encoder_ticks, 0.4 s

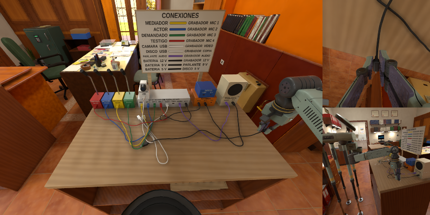R joints 97 99 -82 87 88 -93 60, 585 -491 67, 8 -20 -98, 93 36 0, 12. Torso joints 616. Base. Head 0 41. Camera 240 0 503, 75 0 -66, 0 -100 0
3148,3178,1118,3037,3053,995,2727,12,616,0,0,2048,2049,2517

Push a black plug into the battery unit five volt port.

3129,3167,1135,3070,3059,998,2644,7,616,0,0,2048,2049,2517
